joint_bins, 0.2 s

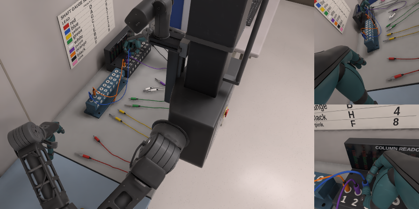R joints 4 56 4 89 94 -61 2, 534 -426 100, -2 63 -78, 100 1 -1, 2, tips 17 34 107, 19 57 108, 7 45 63, -10 43 55. L joints 26 60 -9 117 95 -89 -33, 445 287 226, 0 0 -100, -34 94 0, 96, tips 15 12 123, 21 -106 124, 4 -106 125, -13 -107 122. Torso joints 381. Base. Camera -126 666 1148, 26 -60 -76, -90 -43 3

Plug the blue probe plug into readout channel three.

131 125 124 124 126 129 126 1 128 126 129 128 129 129 128 128 128 128 128 128 128 128 128 128 128 128 128 255 128 128 128 128 128 128 128 128 128 128 128 128 128 128 128 128
